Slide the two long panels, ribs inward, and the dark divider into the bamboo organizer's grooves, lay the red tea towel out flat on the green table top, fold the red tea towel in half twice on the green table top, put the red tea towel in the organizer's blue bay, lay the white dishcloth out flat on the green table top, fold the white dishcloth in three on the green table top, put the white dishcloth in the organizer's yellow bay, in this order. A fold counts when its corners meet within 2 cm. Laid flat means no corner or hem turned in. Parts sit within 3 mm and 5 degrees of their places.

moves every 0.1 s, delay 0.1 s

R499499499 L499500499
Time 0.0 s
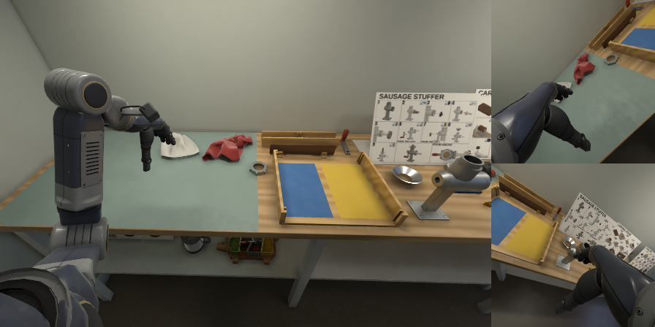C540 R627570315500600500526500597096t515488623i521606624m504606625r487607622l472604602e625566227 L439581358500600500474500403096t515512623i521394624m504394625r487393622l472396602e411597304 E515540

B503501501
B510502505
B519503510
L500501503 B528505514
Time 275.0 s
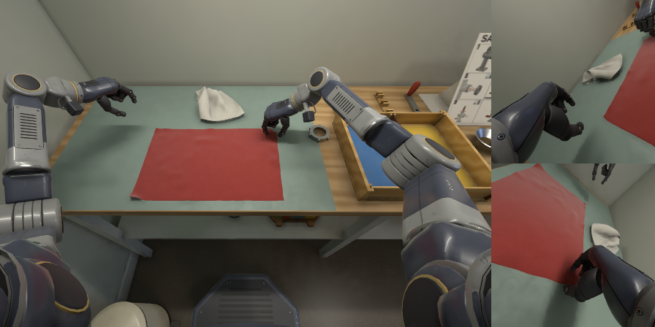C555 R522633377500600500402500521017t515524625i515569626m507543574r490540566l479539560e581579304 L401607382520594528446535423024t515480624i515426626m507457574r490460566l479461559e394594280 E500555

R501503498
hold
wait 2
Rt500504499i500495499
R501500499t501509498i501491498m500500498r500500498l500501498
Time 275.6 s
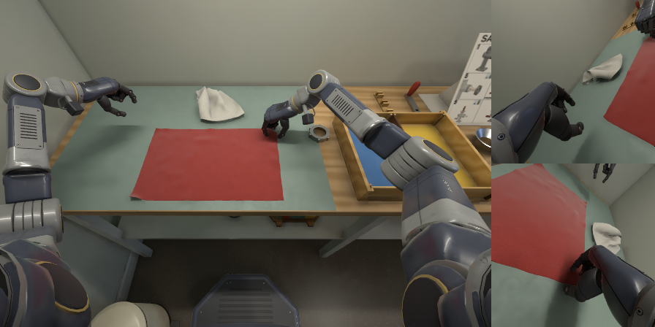C555 R522634377500600500402500521016t515525625i515568626m507543574r490540566l479539560e581580304 L401607382520594528446535423024t515480624i515426626m507457574r490460566l479461559e394594280 E500555

R501501499t500502500i500498500m500501500r500500501l500501500
Rt501509498i501491498m500500499r500500499l500500499
R501500498t499499501i499500501m500500501r500500501l500500501
Rt500504499i500496499
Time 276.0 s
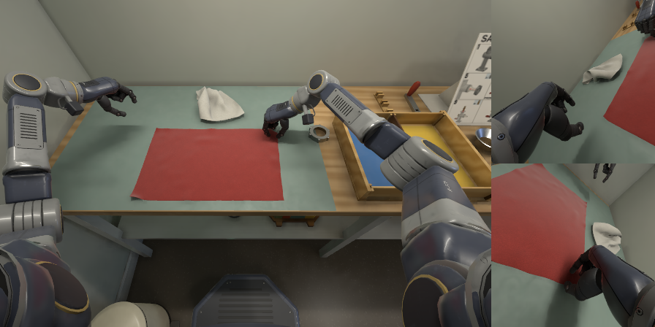C555 R522634377500600500402500521005t516532623i516561624m507544573r490540565l479539559e581580304 L401607382520594528446535423024t515480624i515426626m507457574r490460566l479461559e394594280 E500555

Rt501512497i502488496m500500498r500500498l500500498
Rt502518494i503483494m500500497r500500497l501500497
Rt502520492i503481492m500500497
Rt501515494i502487494m500500497r500500497l501501498
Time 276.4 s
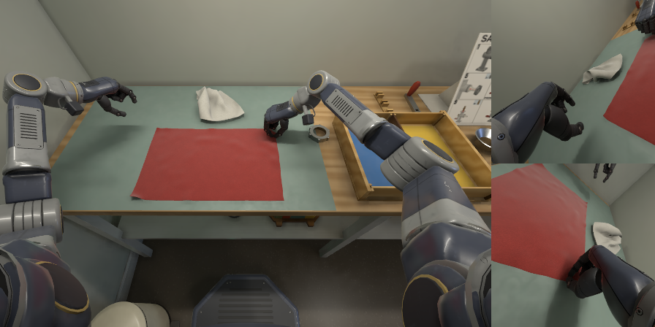C555 R523634376500600500402500521000t516541621i517551622m507543571r490540563l479539557e581580304 L401607382520594528446535423024t515480624i515426626m507457574r490460566l479461559e394594280 E500555

Rt501512496i502489496m500500497r500500497l500500498
R501500499t500494503i499507503m500500504r500500503l500499503
Rt499492503i498509503l500499504
Rr500501504
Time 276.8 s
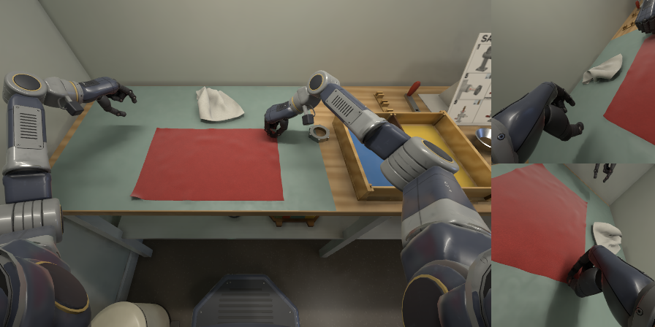C555 R523635377500600500402500521000t516540622i517554624m507543572r490540563l479539557e581580304 L401607382520594528446535423024t515480624i515426626m507457574r490460566l479461559e394594280 E500555

Rt499493502r500500502
Rt499493502i499503501r500500501
hold
Rt500501500i500499500
Rt501510497i502491497m500500498r500500498l500500499
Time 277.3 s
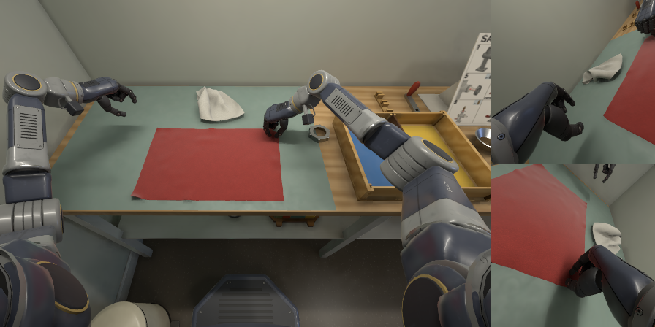C555 R522634377500600500402500521000t515536624i516559625m507543574r490540566l479539559e581580304 L401607382520594528446535423024t515480624i515426626m507457574r490460566l479461559e395594280 E500555

Rt502517494i503484494m500500497r500500497l500500497
Rm500500497r500500497l501500497
Rm500500497r500500497
Rt502519491i503482491m500500497r500500497l501501498
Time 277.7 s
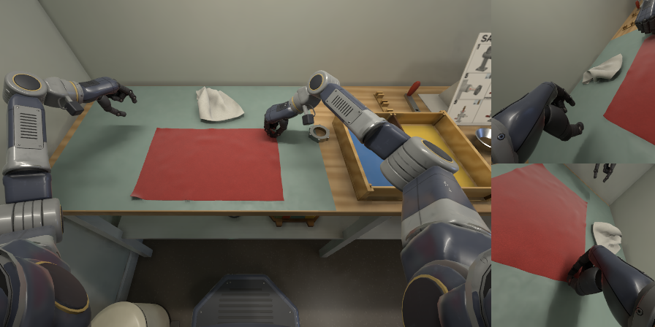C555 R523635377500600500402500521000t515543622i517552623m507544570r490540562l480539556e581580304 L401607382520594528446535423024t515480624i515426626m507457574r490460566l479461559e394594280 E500555

Rt503524488i504477488m500500497r500500497l500500498
Rm500500497r500500497l500500498
Rm500500497r500500497l500500498
Rt504524488i504477487m500500497l500501498
Rm500500497r500501498l500501498
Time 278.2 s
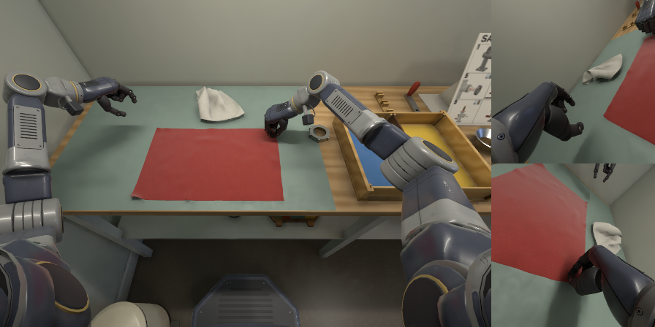C555 R523635377500600500402500521000t514544622i517552623m507544566r490540558l479540553e581580304 L401607382520594528446535423024t515480624i515426626m507457574r490460566l479461559e394594280 E500555

hold
R500499498i504476487m500501498l500501499
R500498498r499501499
R501496499l500501499
R501494499t505524488r500501499l500501499
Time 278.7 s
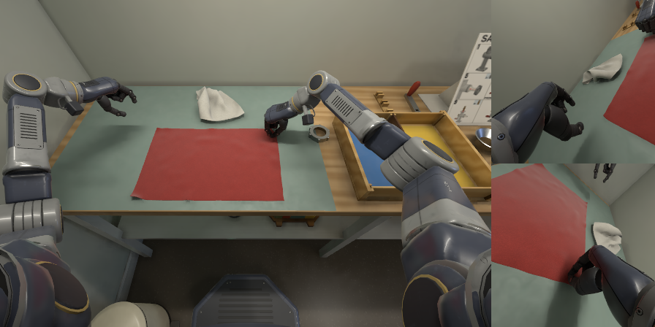C555 R523634376500600500402500521000t513545622i518552624m507545563r490541557l478541551e581580304 L401607382520594528446535423024t515480624i515426626m507457574r490460566l479461559e394594280 E500555

R500492499t502496503i499503502m499499511r500499509l500498508e500493502
R499492499t502498503i499501502
R499492499t501500502i499499501
R500492498t501502499i500495499
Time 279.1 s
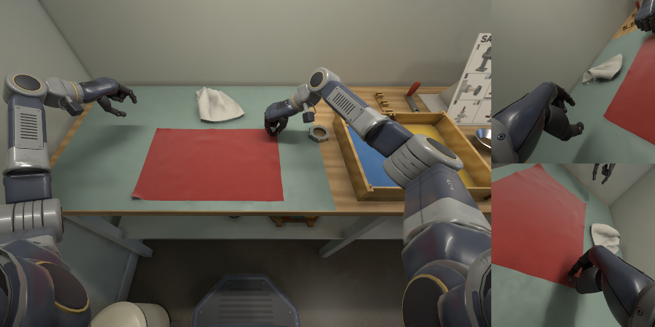C555 R522631376500600500402500521000t514542625i516554626m506544574r490540565l478539559e582578304 L401608382520594528446535423024t515480624i515426626m507457574r490460566l479461559e395594280 E500555

R501493499t502515494i503485494m500500499r500500499l501500499
R501496499t504527488i505474487m500500497r500500497l501500497
R500497499t505532484i506469483
Ri505470483m500500497r500500497l501500497
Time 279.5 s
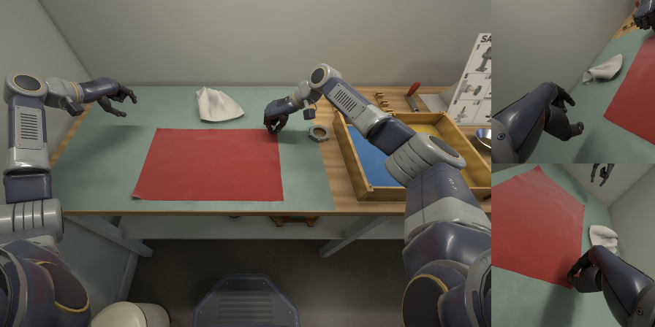C555 R522630376500600500402500521000t513544624i518552625m506544572r490540564l479539557e582577304 L401608382520594528446535423024t515480624i515426626m507457574r490460566l479461559e395594280 E500555

Rm501500497r500500497
Rm501500497l500500498
Rt508529485m500500497r500500497l500500498
R500500499500499500500t507526487i505474485m500500499r500500499
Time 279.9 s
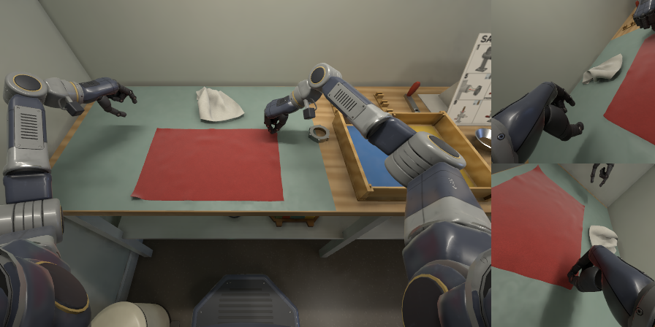C555 R522629376500600500402500521000t511545623i517551625m507544568r490540560l479539555e582577305 L401608382520594528446535423024t515480624i515426626m507457574r490460566l479461559e395594280 E500555

R499500499500497500500t506513494i503485493m500500502r500500502l500500502
R498500499500494500500t504494500i499503499m500500506r500500504l500500503
R497500499501491500500t504486501i498511500m500500506r500499504l500499503
R496500499501488500500t503490501i499509501r500500502l500500502
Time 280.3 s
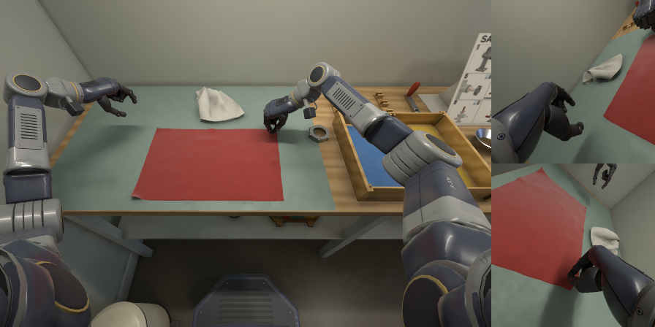C555 R521630377500600500401500515000t513541623i517553625m506544572r490540562l479539556e579577306 L401608382520594528446535423024t515480624i515426626m507457574r490460566l479461559e395594280 E500555

R495500500500487500500t501485501i498514501r500500502l500500502
R494501499500487500500t500493500i499507500
R495502499500487500500t500487500i500513500r500500502l500500502
R496502499500489500500t500496500i500504500r500501501
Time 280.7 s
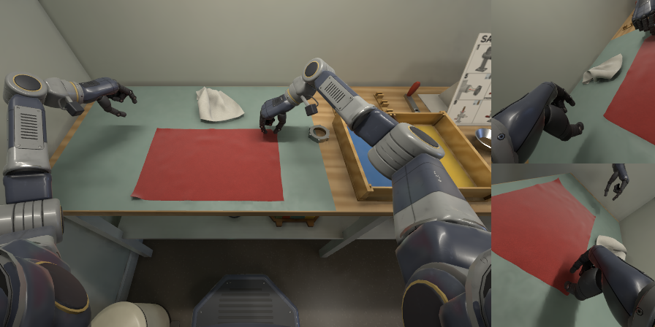C555 R519630377500600500400500495013t515527624i515566625m507544574r490540565l479539558e570575310 L401608382520594528446535423024t515480624i515426626m507457574r490460566l479461559e395594280 E500555

R497502499500491500500t500490500i500510500
R499504498500494500500t500492500i500508500
R500506497i500507500
R501507498
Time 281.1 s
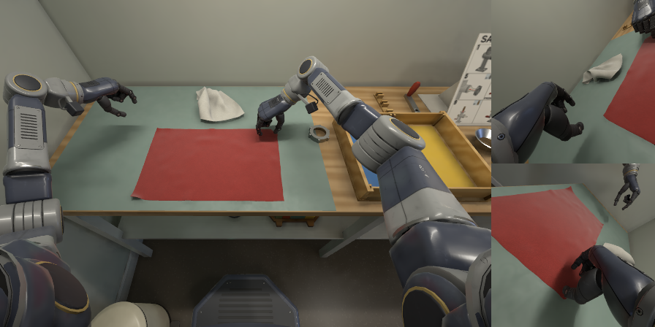C555 R517632377500600500401500483030t515516624i515579625m507544574r490541566l479539560e565574312 L401608382520594528446535423024t515480624i515426626m507457574r490460566l479461559e395594280 E500555

R501507498500500500500
R500505498
R500503498
hold
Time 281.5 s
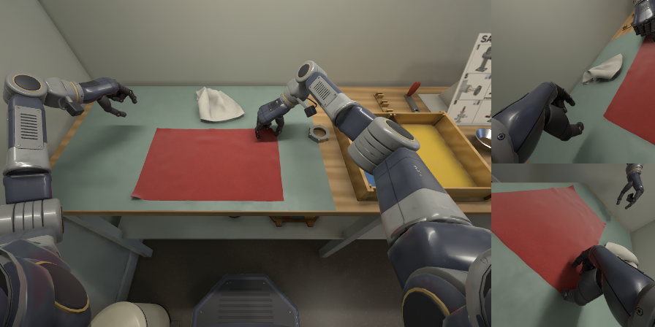C555 R517635377500600500401500483032t515514624i515579625m507544574r490541566l479539560e564574312 L401608382520594528446535423024t515480624i515426626m507457574r490460566l479461559e395594280 E500555

R501502498
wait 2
Rt500505500i500496500
Rt501513499i501489499m500500498r500500498l500501498
Rt502520497i502482497m500500497r500500497l501500497
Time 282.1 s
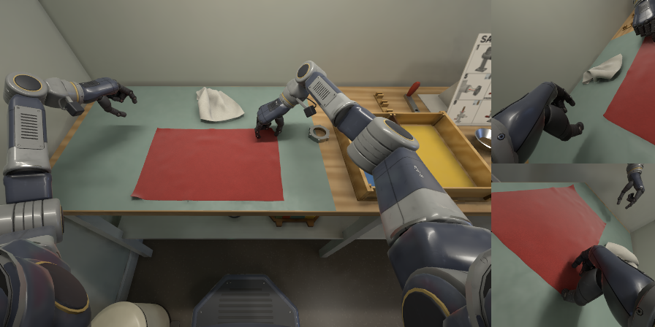C555 R517635377500600500401500483028t515517624i515575625m507544574r490541565l478539559e564574312 L401608382520594528446535423024t515480624i515426626m507457574r490460566l479461559e395594280 E500555

Rt502519497i502483497m500500497l501501497
Rt501514497i501488497m500500497r500500497l501501497
Rt500504500i500497500m500500497r500500497
R501500498t499499501i499501501m500500497l500500498
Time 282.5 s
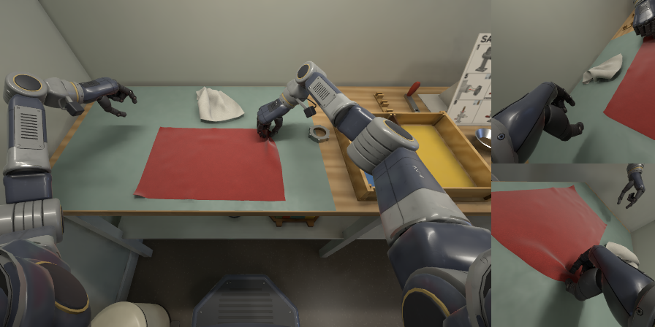C555 R517635377500600500401500483001t516536621i517559623m507544569r490541561l479540555e564575312 L401608382520594528446535423024t515480624i515426626m507457574r490460566l479461559e395594280 E500555

Rt499497502i499503502m500500497r500500497l500500498
Ri499501501m500500497l500500498
Ri499501501r500501498l500501499
Rt500502500i500497499
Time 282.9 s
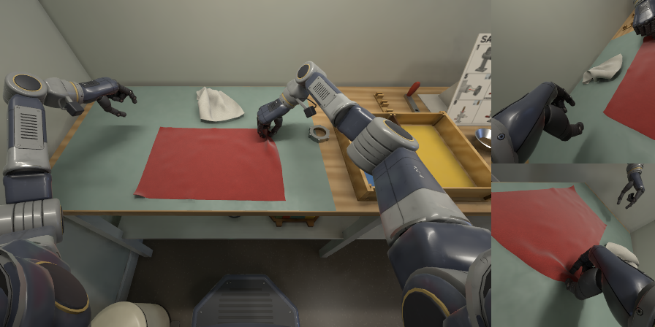C555 R517635377500600500401500483002t516535622i516560624m507544566r490541558l479541553e564575312 L401608382520594528446535423024t515480624i515426626m507457574r490460566l479461559e395594280 E500555

Rm500501498l500501499
Ri500498500r499501499
Rt499499501i500500501m500500499
Ri500501501m500500501r500501500
Rt499498501m500499502r500500501l500499501
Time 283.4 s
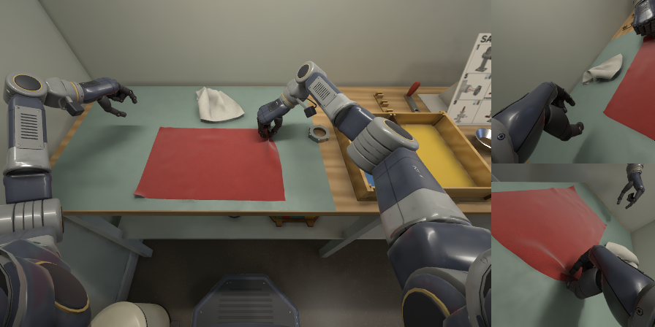C555 R517635377500600500401500483000t516536623i516559624m507544565r490542558l478541552e564575312 L401608382520594528446535423024t515480624i515426626m507457574r490460566l479461559e395594280 E500555

Ri499501501m500500503r500500502l500499502
Rt500502500i500498500m500500503r500499503l500499503
Rt500507499i501493498m500500501r500500501l501500501
Rt501516495i503484494r500500499
Rt502523490i504477489m500500498r500501498l500501498
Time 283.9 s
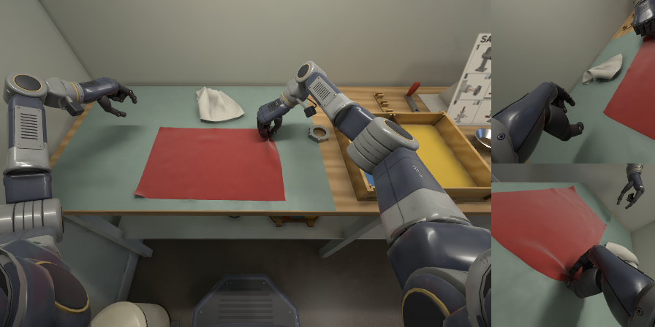C555 R517635377500600500401500483000t516539623i516556624m507544567r490542560l479540554e563575312 L401608382520594528446535423024t515480624i515426626m507457574r490460566l479461559e395594280 E500555

Rt503524488i505475487m500500497r500501497
Rt502524488l500501498
Ri504475487m500501498r500501498
Rt502524488l500500499
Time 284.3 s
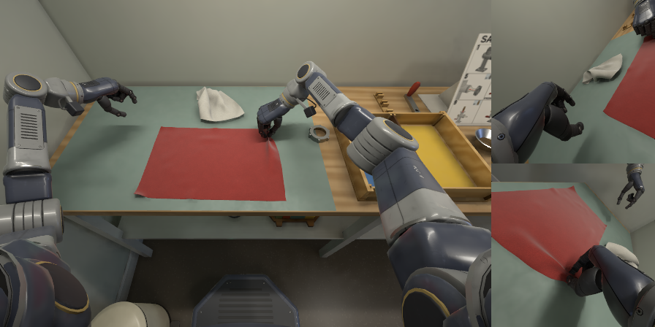C555 R517635377500600500402500483000t516541622i517554624m507545563r490543556l478542551e563575312 L401608382520594528446535423024t515480624i515426626m507457574r490460566l479461559e395594280 E500555

Rl500500499
Ri505474487m500500499
hold
R502500498t502525488
R502499498i505474486
R502497498r500500499
R502494498
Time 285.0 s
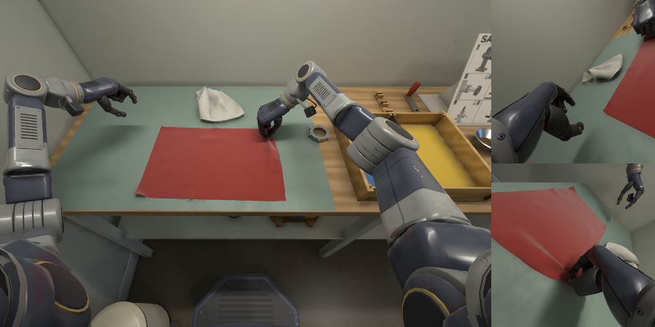C555 R517635377500600500401500483000t517541622i517554624m507545563r490543556l478542551e564575312 L401608382520594528446535423024t515480624i515426626m507457574r490460566l479461559e395594280 E500555

R502491499t502526487i505473486
R502490499
R502490498
R502490498
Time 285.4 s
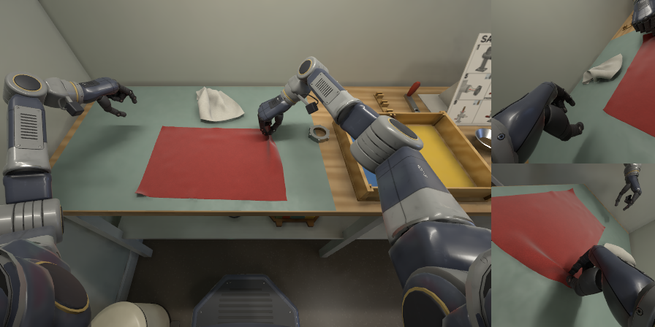C555 R518631377500600500401500483000t516541623i517554624m507545563r490543556l478542551e565573312 L401608382520594528446535423024t515480624i515426626m507457574r490460566l479461559e395594280 E500555

R502491498t503527487
R502491498
R502492498e500493502
R502495498
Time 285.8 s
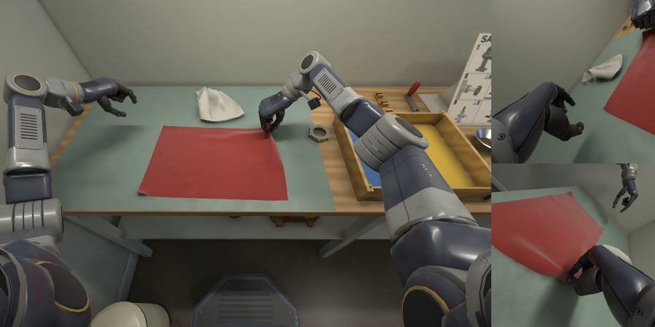C555 R518627377500600500401500483000t516541623i517554624m507545563r490543556l478542551e567572312 L401608382520594528446535423024t515480624i515426626m507457574r490460566l479461559e395594280 E500555

R501497498i506472485
R501499498
hold
Rt503528486
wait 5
R500499498500501498500
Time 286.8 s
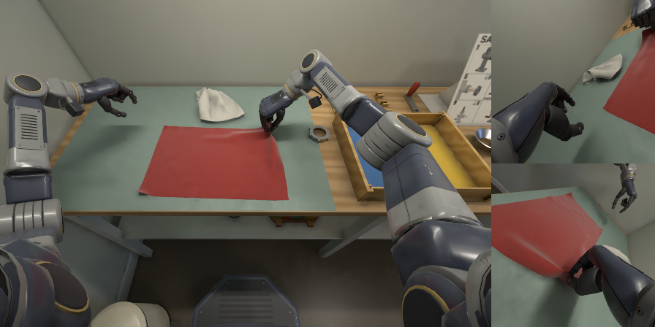C555 R518627377500600500401500483000t516541623i516554625m507545563r490543556l478542551e567571312 L401608382520594528446535423024t515480624i515426626m507457574r490460566l479461559e395594280 E500555

R500499498500502495500
R501499499501503492500
R501499499501505488500
R502499499501506486500
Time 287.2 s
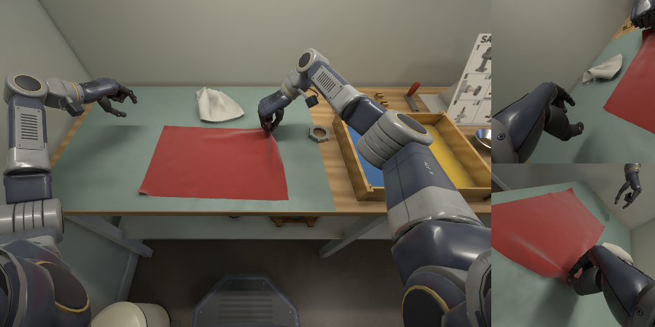C555 R519627377510600500401510487000t516541623i516554625m507545563r490543556l478542551e567570312 L401608382520594528446535423024t515480624i515426626m507457574r490460566l479461559e395594280 E500555

R501499499501506486500
R501500499501506486500
R502500500501506486500
R502500500501506486500
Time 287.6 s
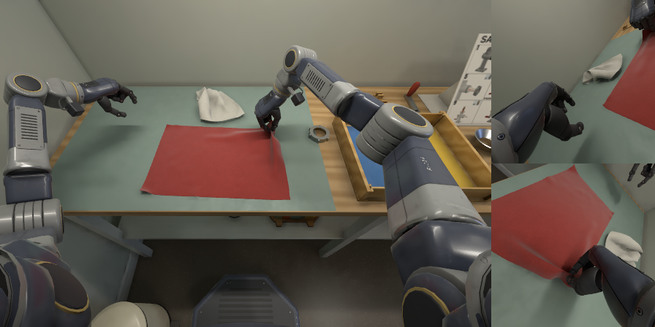C555 R520627377531595499405531496000t516542623i516554625m507545563r490543556l478542551e564566314 L401608382520594528446535423024t515480624i515426626m507457574r490460566l479461559e395594280 E500555

R502500500501506486500
R502500500501505486500
R502500499500505487500
R502500499500504490500
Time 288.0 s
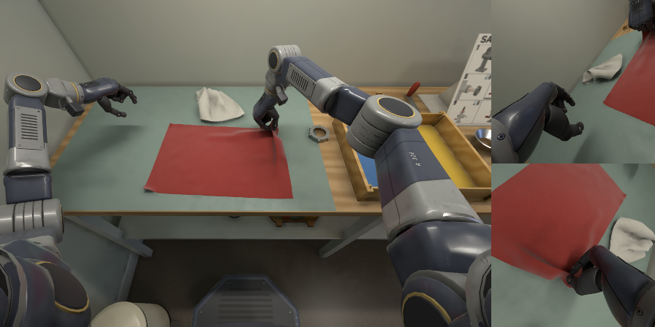C555 R521627378551586497414551504000t516542623i516555625m507545563r490543556l478542551e556563315 L401608382520594528446535423024t515480624i515426626m507457574r490460566l479461559e395594280 E500555

R502499499501503494500
hold
hold
hold
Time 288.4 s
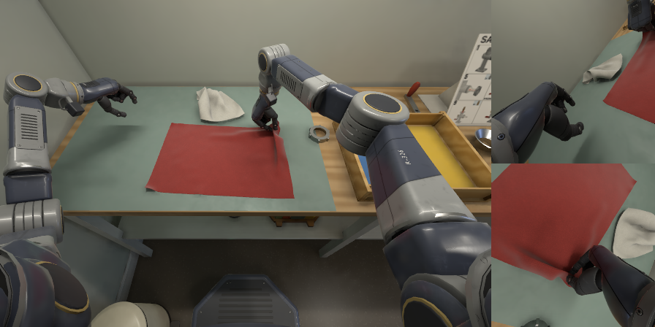C555 R522627378557582495418557508000t516542623i516555625m507545563r490543556l478542551e554562316 L401608382520594528446535423024t515480624i515426626m507457574r490460566l479461559e395594280 E500555

hold
R501500498
R501501498
R501503498500500501500
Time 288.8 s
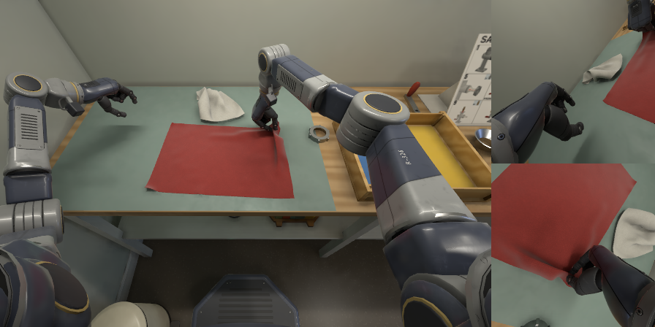C555 R522627378557582495418557508000t516542623i516555625m507545563r490543556l478542551e554563315 L401608382520594528446535423024t515480624i515426626m507457574r490460566l479461559e395594280 E500555

R500504497500500502500
R500504497500500502500e500500500
R500504497500500502500
R500503497501499504500
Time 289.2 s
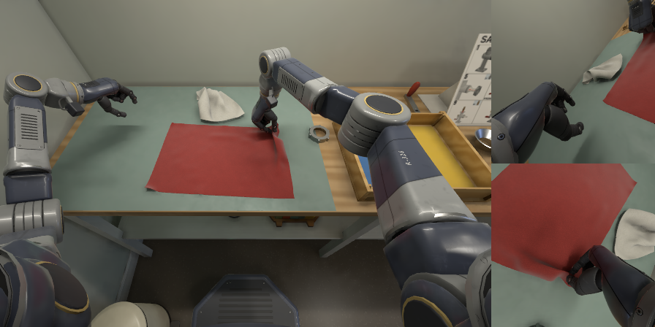C555 R521630377554584495416554508000t516542623i516555625m507545563r490543556l478542551e555563315 L401608382520594528446535423024t515480624i515426626m507457574r490460566l479461559e395594280 E500555

R499503497501498506500
R499503497500498507500
R499502497500499508500
R500502497500499508500
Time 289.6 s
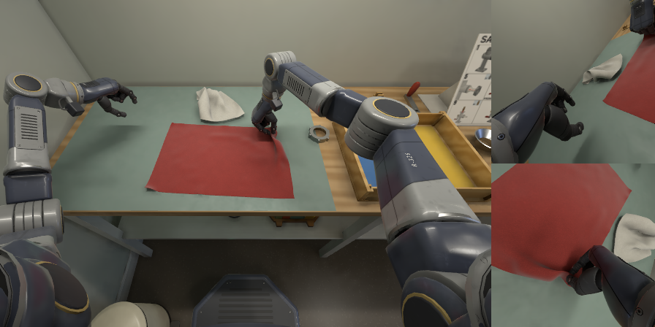C555 R520631377545589497411545506000t516542623i516555625m507545563r490543556l478542551e560565314 L401608382520594528446535423024t515480624i515426626m507457574r490460566l479461559e395594280 E500555

R500503497501498507500
R499503496501498507500
R499501496500499506500
R500501498500499505500
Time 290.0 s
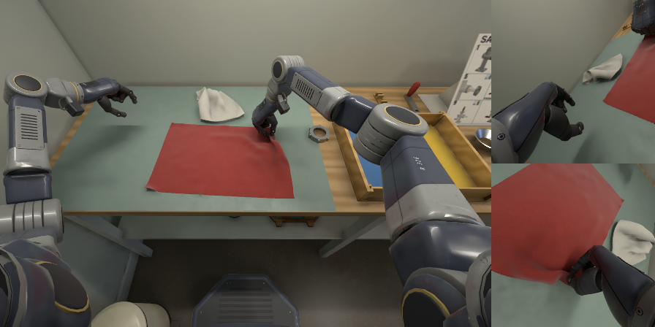C555 R519632376537593498407537504000t516542623i516555625m507545563r490543556l478542551e564568313 L401608382520594528446535423024t515480624i515426626m507457574r490460566l479461559e395594280 E500555

R500501498
hold
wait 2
R501499499500500501500t502524489i505474487
R502499499t501520491i504478490
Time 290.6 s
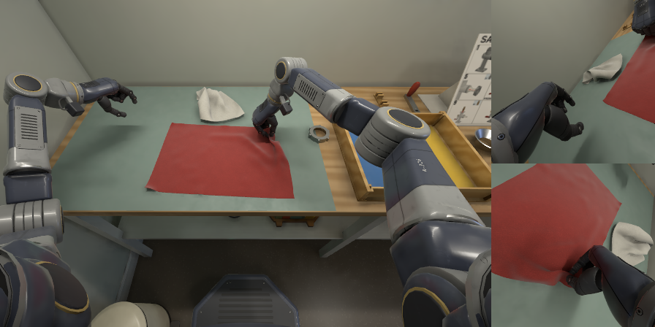C555 R519633376535594499406535503000t516542623i516555625m507545563r490543556l478542551e565569313 L401608382520594528446535423024t515480624i515426626m507457574r490460566l479461559e395594280 E500555

R503499498t501514494i503484493m499500502r500499502l500499501
R503499498501500501500t499502499i500496498m499500504r500499503l500499503
R503499498t498491501i498507500m500497508r500498508l501497506
R503499498500500502500i499506500m500499509r500499505l501498507
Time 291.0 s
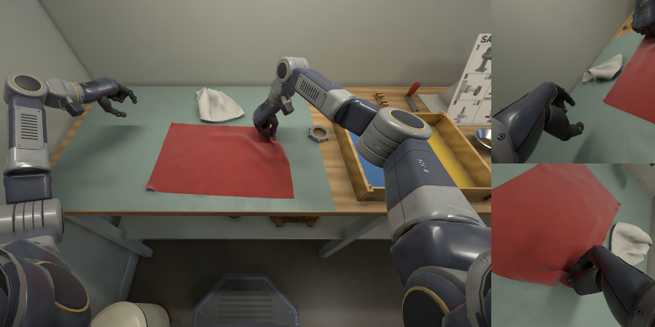C555 R520633376533594499406533504000t516540623i516556625m506545566r490542558l478541553e567569312 L401608382520594528446535423024t515480624i515426626m507457574r490460566l479461559e395594280 E500555

R503499498t499486501i499512501
R503499499500500501500t499494501i499505501r500500502
R502499499500500501500t500494500i499506500m500500501l500500501
Rm500500501r500500502
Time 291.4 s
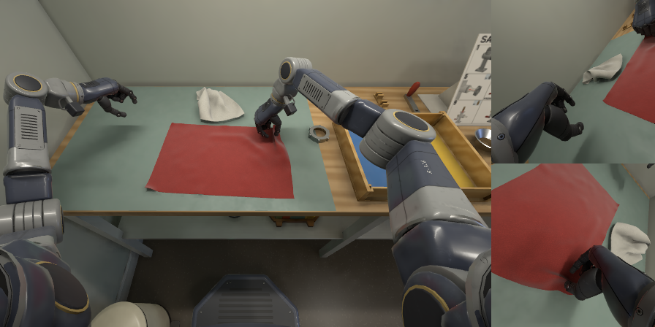C555 R520633376531595499405531503011t515528625i515565626m506544574r490541564l479539559e568570312 L401608382520594528446535423024t515480624i515426626m507457574r490460566l479461559e395594280 E500555

Ri500502500r500500502
hold
Rr500499501
R501500499
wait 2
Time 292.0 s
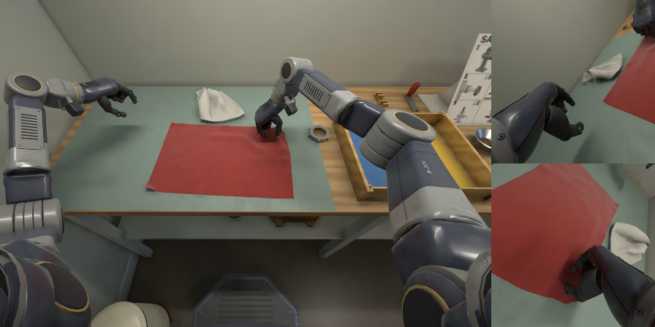C555 R520633376531595499405531503014t515526624i515567626m506544574r490540566l478539559e568570312 L401608382520594528446535423024t515480624i515426626m507457574r490460566l479461559e395594280 E500555

R501498498500500501500
R502495497500500503500t500499500i500501500
R502492497500500504500
R502490497501500506500t500498500i500502500
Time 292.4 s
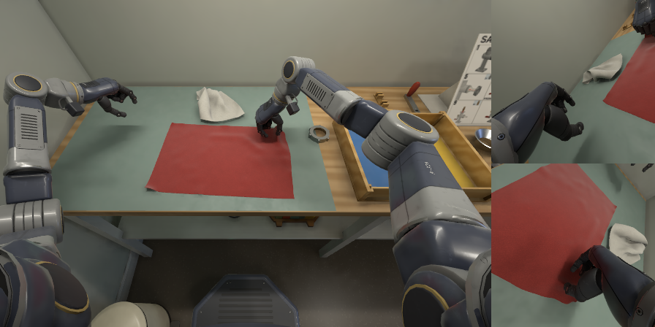C555 R520631375528596499404528503015t515526624i515568626m506544574r490540566l478539559e570570311 L401608382520594528446535423024t515480624i515426626m507457574r490460566l479461559e395594280 E500555

R502489497501500507500
R503488496500501507500e511498497
R504486494500504507500
R505485493501508508500
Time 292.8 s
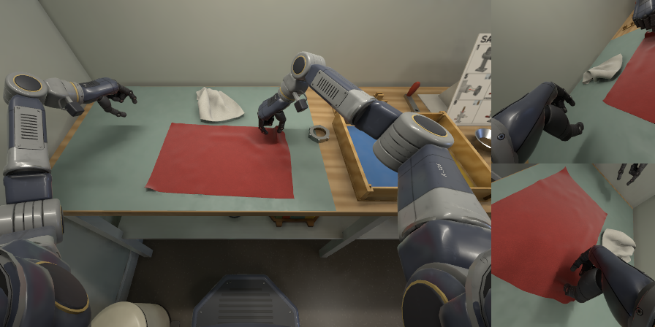C555 R521625374516599499402516508017t515524624i515569626m506544574r490540566l478539559e577570309 L401608382520594528446535423024t515480624i515426626m507457574r490460566l479461559e395594280 E500555

R506485491502511508500
R507486490501513508500
R507485490501513508500
R507486490501512507500
